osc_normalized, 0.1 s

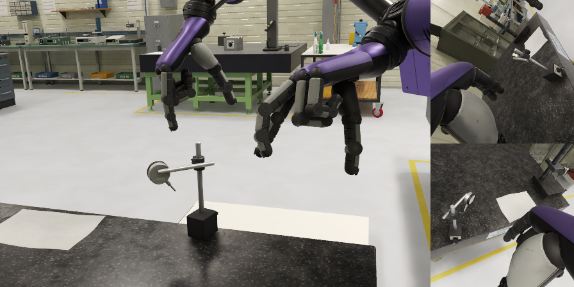R 699 -583 259, -26 20 -94, 96 -7 -28, 103, tips 26 -6 218, 26 170 220, 11 76 130, -17 71 116, -37 69 104. L 647 -186 231, 36 22 -91, -86 44 -24, 154, tips 27 6 219, 42 -178 220, 11 -172 219, -17 -70 115, -37 -68 104. Camera 1191 498 518, -42 -86 -29, -89 45 -4

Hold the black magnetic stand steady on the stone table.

[0.093, 0.070, -0.006, 0.029, 0.035, -0.013, -0.13, -0.002, 0.031, -0.006, -0.002, -0.013, -0.003, 0.000, 0.000, 0.000, 0.000, 0.000, 0.000, 0.000, 0.000, 0.000, 0.007, -0.100, -0.084, 0.051, -0.060, -0.062, -0.75, 0.000, 0.000, 0.000, 0.001, 0.017, -0.001, 0.000, 0.006, 0.000, 0.007, 0.001, 0.003, 0.000, 0.000, 0.000]
